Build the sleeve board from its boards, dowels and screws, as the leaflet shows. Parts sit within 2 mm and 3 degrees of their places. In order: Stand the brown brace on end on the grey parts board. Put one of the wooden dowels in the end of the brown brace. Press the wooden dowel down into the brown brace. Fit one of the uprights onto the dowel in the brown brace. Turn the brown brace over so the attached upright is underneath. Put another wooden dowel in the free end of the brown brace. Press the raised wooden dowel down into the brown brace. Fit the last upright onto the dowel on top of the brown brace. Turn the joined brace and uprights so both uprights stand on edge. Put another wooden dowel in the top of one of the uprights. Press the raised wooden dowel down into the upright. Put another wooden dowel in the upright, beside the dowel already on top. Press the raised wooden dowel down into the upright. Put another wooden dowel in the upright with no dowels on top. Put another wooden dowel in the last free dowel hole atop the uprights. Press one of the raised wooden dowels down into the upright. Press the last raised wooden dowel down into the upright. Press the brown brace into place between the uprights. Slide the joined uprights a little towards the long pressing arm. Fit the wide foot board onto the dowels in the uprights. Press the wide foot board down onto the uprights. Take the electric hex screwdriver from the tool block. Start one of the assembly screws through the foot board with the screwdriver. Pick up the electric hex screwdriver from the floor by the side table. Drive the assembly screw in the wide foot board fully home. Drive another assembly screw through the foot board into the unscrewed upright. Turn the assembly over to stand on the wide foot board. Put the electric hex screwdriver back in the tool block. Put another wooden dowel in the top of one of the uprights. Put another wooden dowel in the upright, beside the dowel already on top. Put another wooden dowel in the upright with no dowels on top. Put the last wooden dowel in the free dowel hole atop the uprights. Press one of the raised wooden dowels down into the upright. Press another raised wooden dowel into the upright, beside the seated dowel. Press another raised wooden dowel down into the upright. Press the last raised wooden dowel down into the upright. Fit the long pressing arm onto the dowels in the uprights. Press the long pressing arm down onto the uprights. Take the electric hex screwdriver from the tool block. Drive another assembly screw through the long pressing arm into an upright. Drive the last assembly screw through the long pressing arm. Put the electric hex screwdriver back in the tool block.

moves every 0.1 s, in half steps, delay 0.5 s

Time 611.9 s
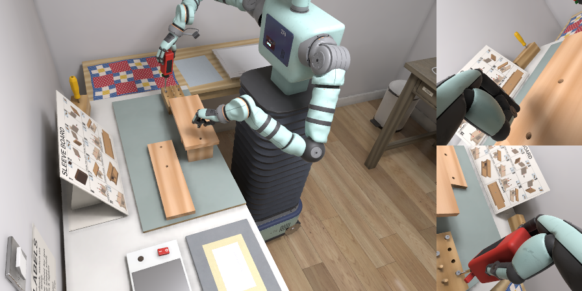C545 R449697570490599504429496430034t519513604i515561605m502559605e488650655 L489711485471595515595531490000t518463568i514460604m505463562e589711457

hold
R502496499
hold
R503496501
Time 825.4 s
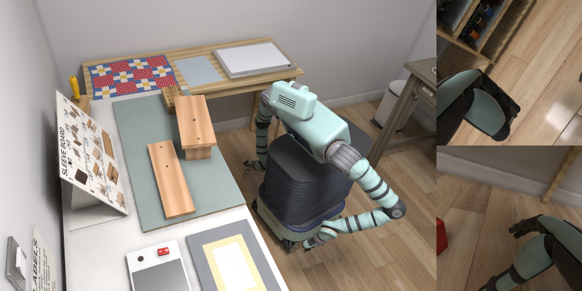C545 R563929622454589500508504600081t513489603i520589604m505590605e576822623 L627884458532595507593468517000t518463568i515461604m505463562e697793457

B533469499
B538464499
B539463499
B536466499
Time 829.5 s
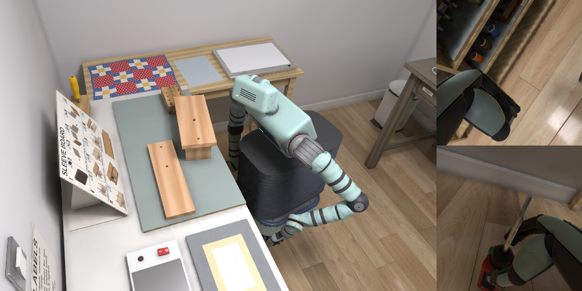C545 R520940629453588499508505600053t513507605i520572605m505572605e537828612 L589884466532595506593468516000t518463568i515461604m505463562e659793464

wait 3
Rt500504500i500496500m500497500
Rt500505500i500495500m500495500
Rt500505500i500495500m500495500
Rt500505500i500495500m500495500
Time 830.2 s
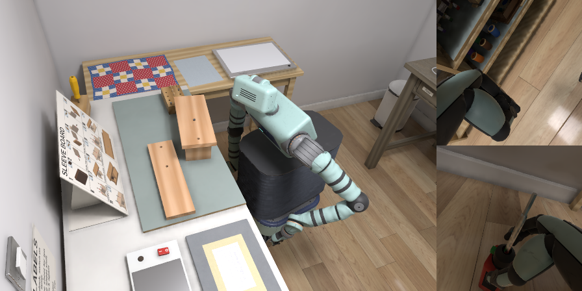C545 R520941629454589500508505600053t513507605i520572605m505572605e537829611 L589884466532595506593468516000t518463568i515461604m505463562e659793464

Rt500504500i500495500m500495500
Rt500504500i500495500m500495500
Rt500504500i500495500m500495500
Rt500504500i500495500m500495500
Rt499504500i500495500m500495500
Rt499504500i500495500m500495500
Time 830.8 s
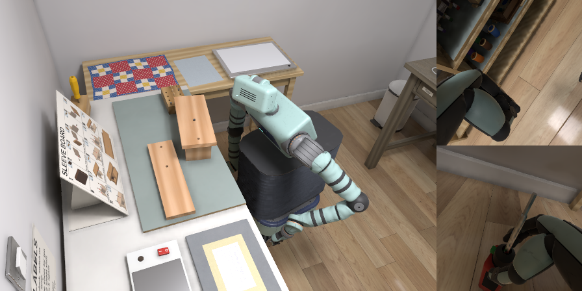C545 R520941629454589500508505600041t513512605i520565605m505567605e537829611 L589884466532595506593468516000t518463568i515461604m505463562e659793464

Rt500504500i500495500m500501500
R502498499t500499500i500495500m500501500
Rt500505499i500498499m500497499
Rt500509498i499496499m500494499
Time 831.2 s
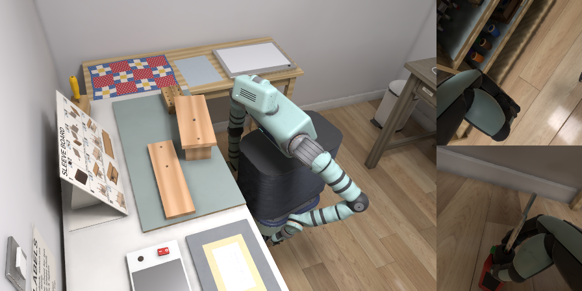C545 R520941629454589500508505600031t513517605i520559605m505561605e537829611 L589884466532595506593468516000t518463568i515461604m505463562e659793464

Rt500512498
Rt501512498i499495499m500493498
Rt501512497i499494498
Rt501513497i499493498m499491497
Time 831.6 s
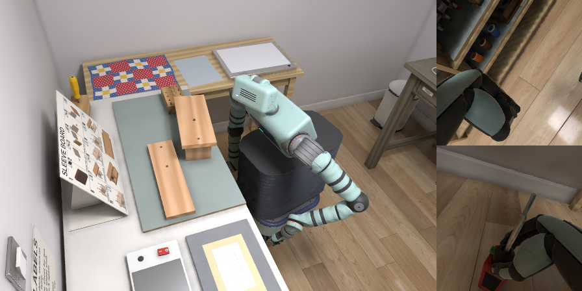C545 R520941629454589500508505600029t513517605i520556606m505561606e537829611 L589884466532595506593468516000t518463568i515461604m505463562e659793464

Rt501514496
Rt501515496i499493498
R500498500
Rt501517496i499492498m500490497
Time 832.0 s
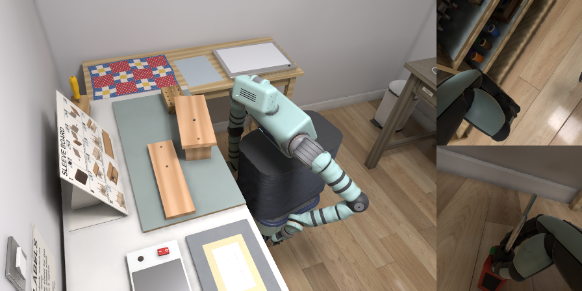C545 R520941629454589500508505600026t513519604i520555605m506560605e537829611 L589884466532595506593468516000t518463568i515461604m505463562e659793464

Rt501518495
Rt501519495i499491498m499489497
hold
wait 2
R500498500
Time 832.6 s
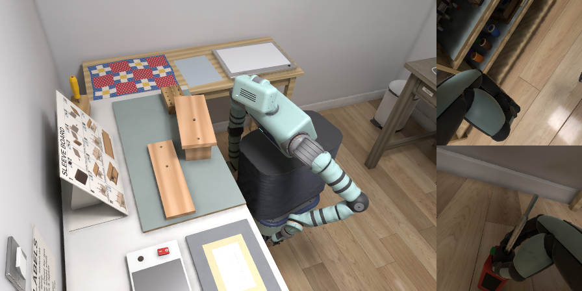C545 R520940629454589500508505600025t513520604i520555605m506559605e537829611 L589884466532595506593468516000t518463568i515461604m505463562e659793464

R500496500
R500494500
R501490502
R501486502
R501484502
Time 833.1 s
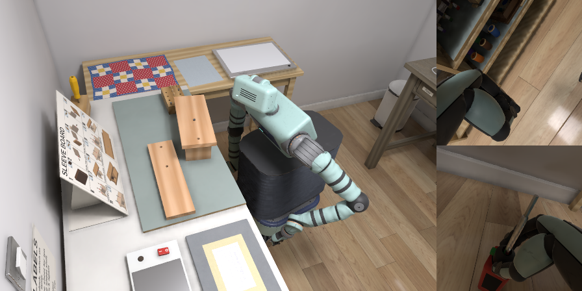C545 R520940629454589500508504600025t512520604i520555605m505559605e537828611 L589884466532595506593468516000t518463568i515461604m505463562e659793464

R500482500t504518495i499491497
R500480500
R500482500
R501484502
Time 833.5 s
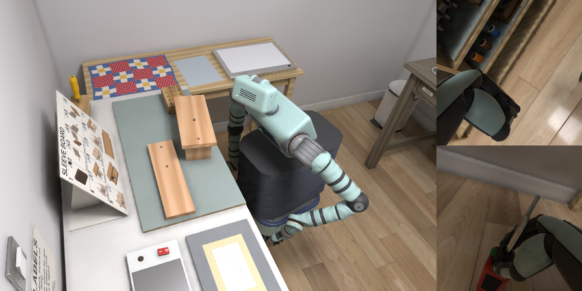C545 R520939629454589500509505600024t512520604i520555606m505558606e537827616 L589884466532595506593468516000t518463568i515461604m505463562e659793464

R500484500
R501486502
R501490502
R501492502
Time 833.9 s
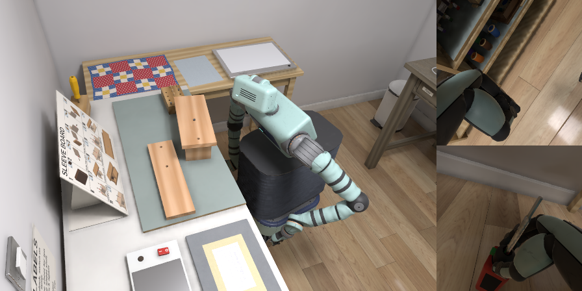C545 R520936629454589500509505600024t513520604i520555605m505558605e536825622 L589884466532595506593468516000t518463568i515461604m505463562e659793464

hold
hold
hold
hold
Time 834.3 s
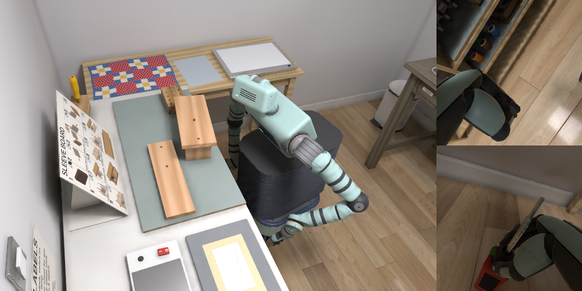C545 R520933629454589500508505600024t513520604i520555605m505558605e536824626 L589884466532595506593468516000t518463568i515461604m505463562e659793464

hold
hold
hold
hold
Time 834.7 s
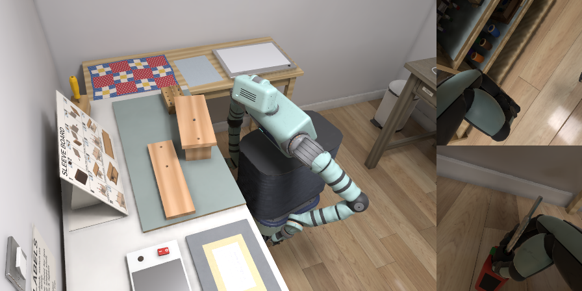C545 R520933629454589500508505600024t513520604i520555605m505558605e536824626 L589884466532595506593468516000t518463568i515461604m505463562e659793464

hold
B500504499
B498516496
B495531492
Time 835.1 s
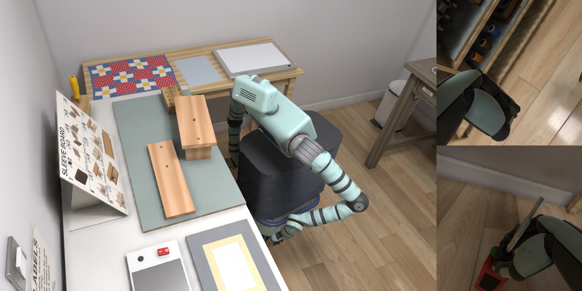C545 R520933629454589500508505600024t513520604i520555605m505558605e536824626 L589884466532595506593468516000t518463568i515461604m505463562e659793464

B494542490
B493547489
Rt501518495i498491497 B494544490
B495535492
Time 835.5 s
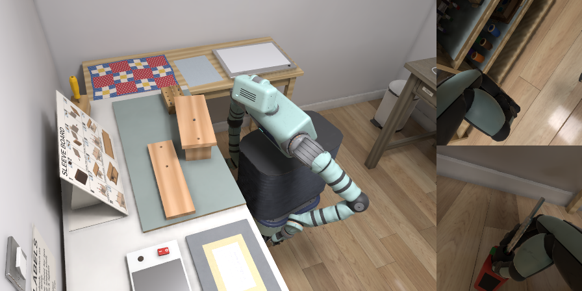C545 R522934627454589499509505599024t513520604i520555605m505558605e538824624 L590883464532594506593467516000t518463568i515461604m505463562e661793462

B497520495
hold
hold
hold
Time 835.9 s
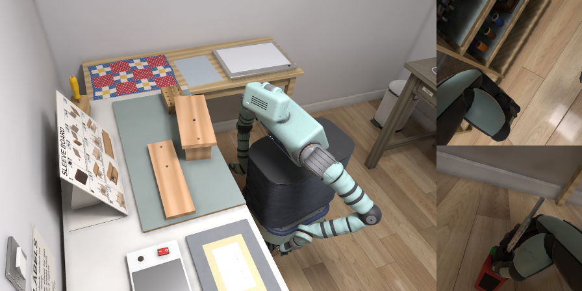C545 R537933615453588502512505599024t513520604i520555605m505558605e553824611 L600884449532595505594468513000t518463568i515461604m505463562e670793445

hold
hold
hold
hold
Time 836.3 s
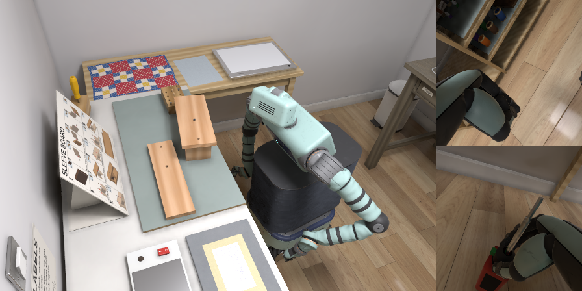C545 R540933611454589502513505599024t512520604i520555605m505558605e556824608 L602884445532595505594467512000t518463568i515461604m505463562e672793441

R500494500500502500500t503521493i499489496m501490495
R499490498500504500500t503522493m501489495
R499486498500508500500
R498480497500512500500m499489496
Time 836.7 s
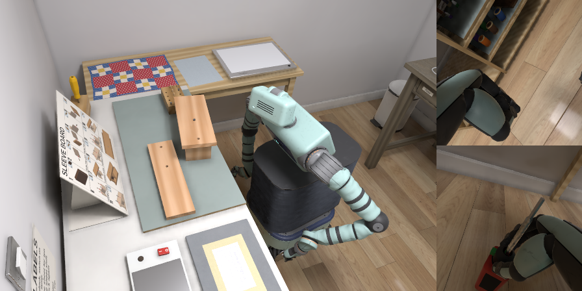C545 R540933611454589502513505599024t512520604i520555605m505558605e556824608 L602884445532595505594468512000t518463568i515461604m505463562e672793441

R499474494500516500500
R498470492500520500500
R495468491499524503500
R495464491499524503500
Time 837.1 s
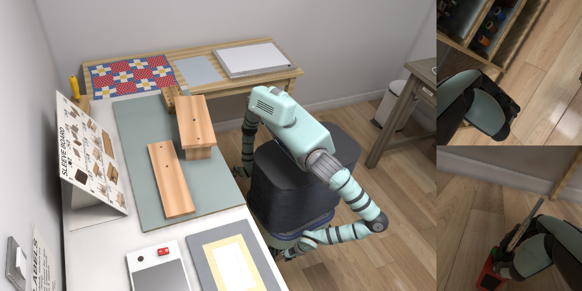C545 R540932611454589503516505599023t512520604i520554605m506558605e556823609 L602884445532595505594468512000t518463568i515461604m505463562e672793441

R495462491500524500500
R495462491500526500500
R495462491500526500500
R493462492500524500500
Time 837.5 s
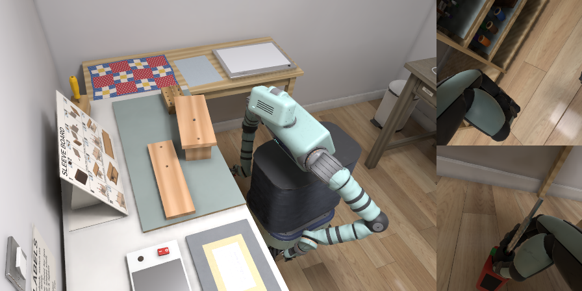C545 R539926609455589510531505595023t512520604i520554605m505558605e557821614 L602884445532595505594468512000t518463568i515461604m505463562e672793441

R494462494501524502500
R493464492501526502500
R495464491500526500500
R494464490500526500500
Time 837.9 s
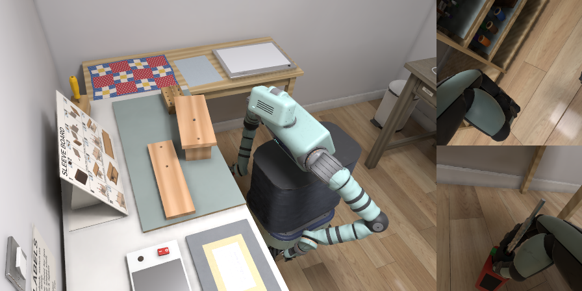C545 R538917607459589520552505586023t512521604i520554605m505558605e560819617 L602884445532595505594468512000t518463568i515461604m505463562e672793441

R492464491501526502500
R493464492501524502500
R496466493500522500500
R496470493500522500500
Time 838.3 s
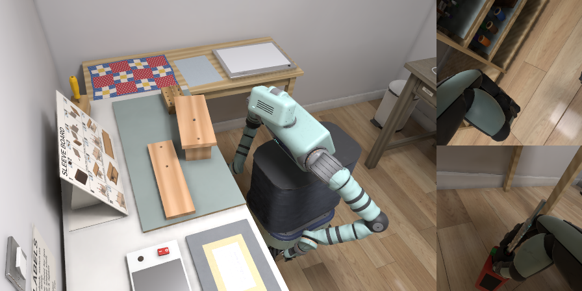C545 R537910605463589527566505575023t512521604i520554605m505558605e564818619 L602884445532595505594468512000t518463568i515461604m505463562e672793441

R497476495501518502500
R497478495501514502500t504522493
R498484497500508500500
R499490498500504500500
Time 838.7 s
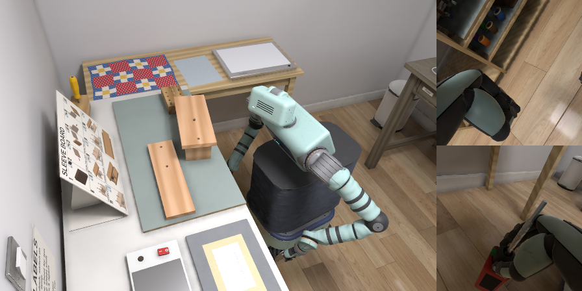C545 R535903603468589533579505561023t512521604i520554605m505558605e568818617 L602884445532595505594468512000t518463568i515461604m505463562e672793441

hold
hold
R500496500
hold
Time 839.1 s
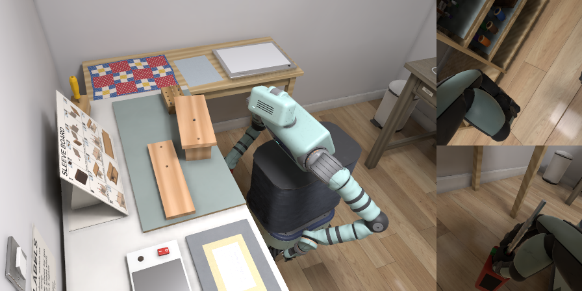C545 R534899602472589537585505552023t513521604i520554605m505558605e571819615 L602884445532595505594468512000t518463568i515461604m505463562e672793441

hold
R500494500 L500496500
R500488500e501494497 L500490500e499494498
R500480500e497484499 L499482498e500488500
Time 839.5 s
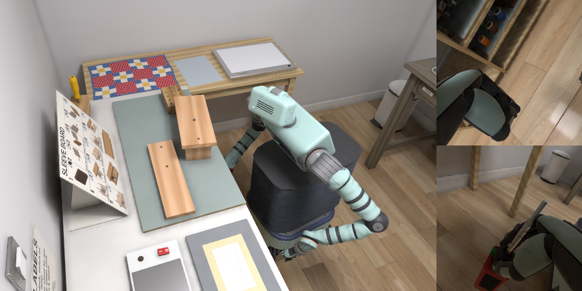C545 R534898602472589537585505552023t513521604i520554605m505558605e571819615 L602884445532595505594468512000t518463568i515461604m505463562e672793441

R498472501499500503500e494476501 L500474500498500501500e498480501
R497468499e494468501 L498468501e500474500
R499462498e493462500 L498462501e498470501
R502456499e493456500 L500458500501500502500e501464502
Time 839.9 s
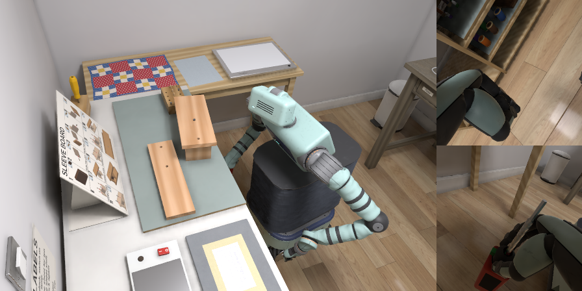C545 R534897602472589537585505552023t513521604i520554605m505558605e571819614 L602883445532595505594468512000t518463568i515461604m505463562e672793440

R502450499e496454500 L500452500e501458502
R500446500e500452500 L500446500e502456499
R500448500e499454498 L500448500e500458500
R500456500500502500500e495454499 L502456499e498462501
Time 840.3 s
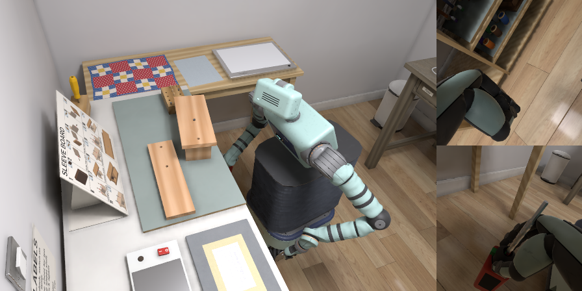C545 R533891602471588537585506552023t513521604i520554605m505558605e570812615 L601876445531595504594468512000t518463568i515461604m505463562e672787441

R500456500e495454499 L503458501e498462501
R500454500e497454499 L501456502e498462501
R501458502e496456498 L500460500e497464502
R503458501e498456497 L500460500e497464502
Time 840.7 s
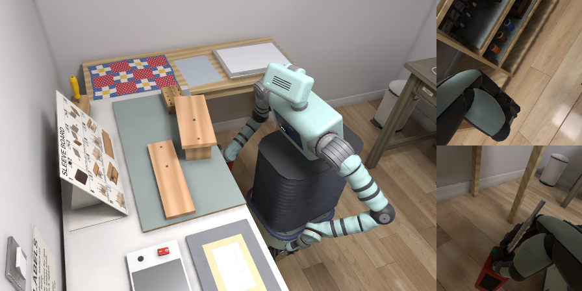C545 R533880602471588537585506552023t513521604i520554605m505558605e570801615 L601865445530595504594469512000t518463568i515461604m505463562e673777441

R502458499e498456497 L501460502e498462504
R500460500e495454496 L501460502e498462504
R500458500e496454498 L501458502e499462503
R502456499e499454498 L500458500e499462503
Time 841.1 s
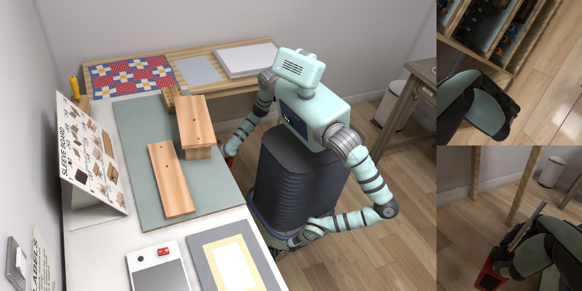C545 R533870602471588537586506551023t513521604i520554605m505558605e569791615 L601855445531595504594469512000t518463568i515461604m505463562e673768442

R503458501e499456498 L500460500e498462504
R500456500e499456498 L501456502e498460501
R501458502e498456497 L503460501e499462503
R503458501e501456497 L503460501e499462503
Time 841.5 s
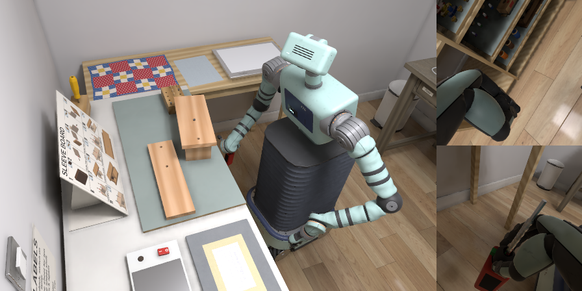C545 R533862602471588537586506551023t513521604i520554605m505558605e568781614 L601848445531595504594469512000t518463568i515461604m505463562e673760443

R503456501e501456497 L501458502e498462501
R501458502e498456497 L501460502e498462501
R500460500e498456497 L501460502e498462504
R502460499e500458496 L502460499e498462504
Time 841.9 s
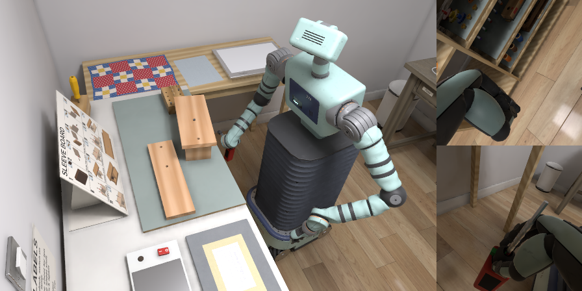C545 R533853602471588537586506551023t513521604i520554605m505558605e568771614 L601839445531595505594469512000t518463568i515461604m505463562e673751443

R503456501e501458497 L502458499e498460501
R503456501e499456498 L501458502e498462501
R501456502e499456498 L501458502e499462503
R501458502e500458496 L501460502e499462503
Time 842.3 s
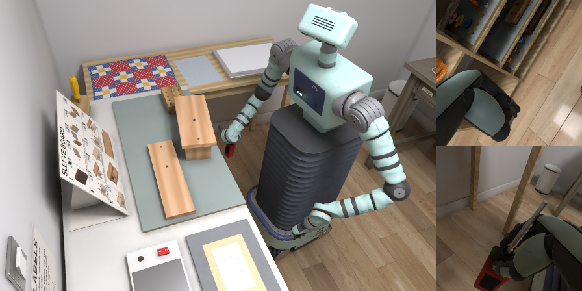C545 R533844602471588537586506551023t513521604i520554605m505558605e567761613 L601829445531595505594469512000t518463568i515461604m505463562e673742444

R502458499e500458496 L503458501e498462501
R502456499e501458497 L503458501e499462503
R503456501e501458497 L501460502e499462503
R503456501e501456497 L501458502e498460501
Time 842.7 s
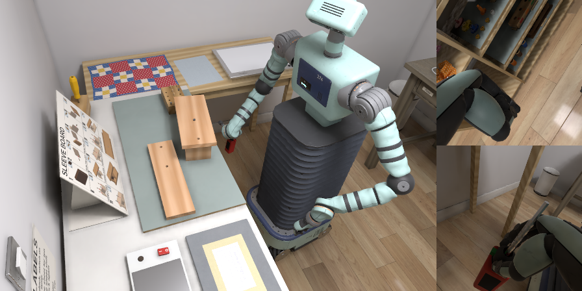C545 R533835602471588537586506551023t513521604i520554605m505558605e567751612 L601820445531595504594469512000t518463568i515461604m505463562e673734444

R501456502e498456497 L503456501499500498500e498458501
R501454502e499456498 L503454501e498458501
R503454501499500498500e501456497 L501456502e498460501
R503456501e500456496 L501458502502500499500e498460501
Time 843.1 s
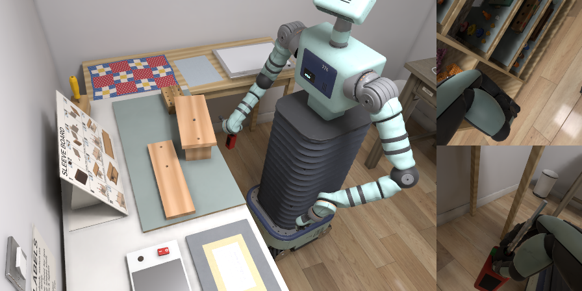C545 R533827602471588537586506551023t513521604i520554605m505558605e567742612 L601813445531595505594469512000t518463568i515461604m505463562e673725445

R503456501e498456497 L501458502e498458501
R503458501502500499500e497456495 L503460501e498460501
R501464502e495458491 L503466501e498462504
R501472502e495462491 L501472502e495468503
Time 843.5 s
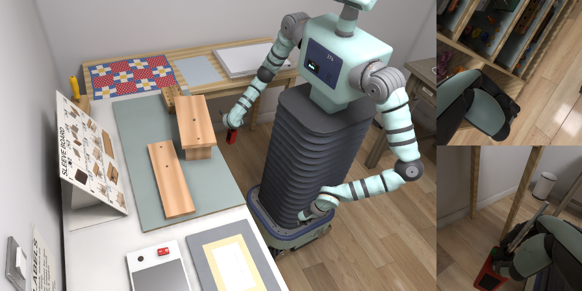C545 R534817602472589537586506551023t513521604i520554605m505558605e567732611 L602803445532595504594468512000t518463568i515461604m505463562e673715445

R500480500t502521493i498489496e497474495 L501480502e497478502
R502486499 L502488499
hold
L500494500
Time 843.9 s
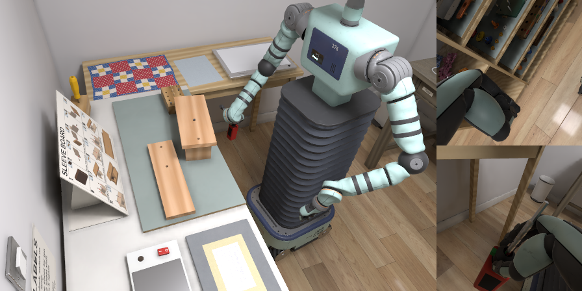C545 R534809603473589538586505551023t513521604i520554605m505558605e566722610 L602795445532595505594468512000t518463568i515461604m505463562e673707446

hold
hold
hold
Lt500500502i499495502m500500501
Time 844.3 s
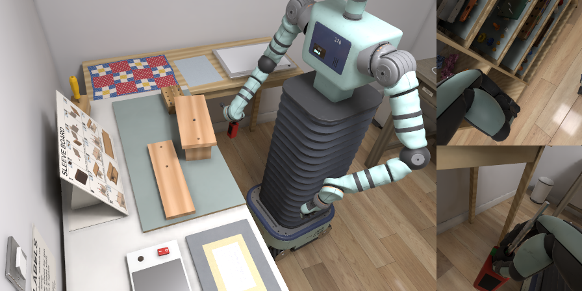C545 R534807602473589538586505551022t513521604i520554605m505558605e566719609 L602794445532595505594468512000t518463568i515461604m505463562e672704446

Lt499501515i498484504m500500511
Lt497516532i500467504m499487531
Lt495540534i501460500m498461540
Lt496543522i502467497m498450531
Lt498533507i504479496m500459514
Lt500514499i503489497
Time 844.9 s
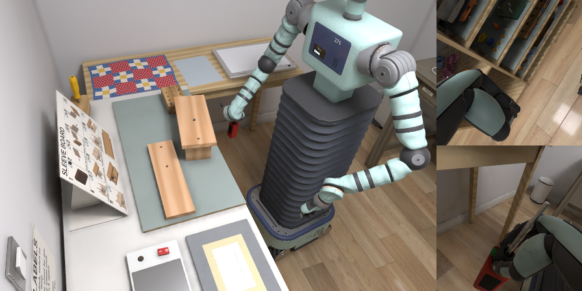C545 R534807602473589538586505551022t513521604i520554605m505558605e566719609 L602793445532595505594468512000t518463569i514459605m505463563e672704446

Lt500507498i502496499m501491499
Lt499504499i501498500
R500494500 L501494502
R500490500500504500500 L501490502501498502500
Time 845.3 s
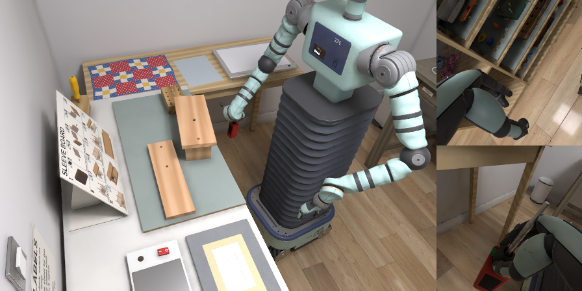C545 R534807602473589538586505551022t513521604i520554605m505558605e566719609 L602793445532595505594468512065t513499605i515418606m503425606e672704446

R501486497500510500500 L498484501504498502500
R499478494500518500500 L497474502507496505500
R497468490500526500500 L495464503510492508500
R497460490500532500500 L492454502513488511500
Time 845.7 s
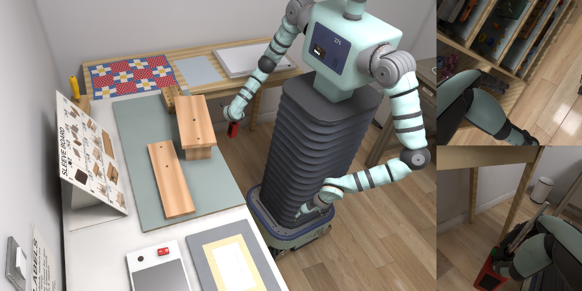C545 R534807602473589538586505551022t513521604i520554605m505558605e566719609 L602793445532595505594468512081t513510603i518412604m504410605e672704446

R497458488501536502500 L488448503517488513500
R497458488501536502500 L489446504517488513500
R498456489500536500500 L490444503517486513500
R497456488500536500500 L489444504518486515500
